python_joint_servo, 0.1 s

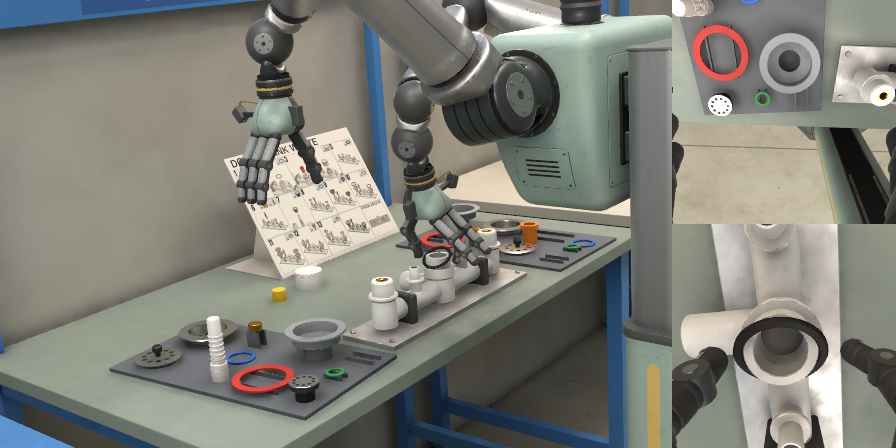R joints 112 -4 -117 112 -68 15 20, 377 -5 110, 0 -22 -97, -100 -2 0, 71, tips 0 -45 145, 23 101 131, 0 43 147, -23 103 129. L joints -13 137 23 124 -62 38 -121, 422 330 315, 0 0 -100, 0 -100 0, 126, tips 0 76 145, 23 -74 147, 0 -74 147, -23 -74 147. Torso joints 779. Base. Camera -712 1384 641, 67 -69 -25, -73 -68 -9
right.servo_j([1.957, -0.077, -2.036, 1.955, -1.192, 0.266, 0.356])
right.gripper.move(0.071)
right.move_thumb(0.000, -0.045, 0.145)
right.move_index(0.023, 0.101, 0.131)
right.move_middle(0.000, 0.043, 0.147)
right.move_ring(-0.023, 0.103, 0.129)
left.servo_j([-0.235, 2.397, 0.397, 2.160, -1.089, 0.664, -2.111])
left.gripper.move(0.126)
left.move_thumb(0.000, 0.076, 0.145)
left.move_index(0.023, -0.074, 0.147)
left.move_middle(0.000, -0.074, 0.147)
left.move_ring(-0.023, -0.074, 0.147)
torso.move(0.779)
base.move(0.000, 0.000, 0.000)

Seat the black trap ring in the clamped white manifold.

right.servo_j([1.953, -0.077, -2.039, 1.956, -1.191, 0.261, 0.358])
right.gripper.move(0.062)
right.move_thumb(0.000, -0.040, 0.145)
right.move_index(0.023, 0.103, 0.128)
right.move_middle(0.000, 0.038, 0.147)
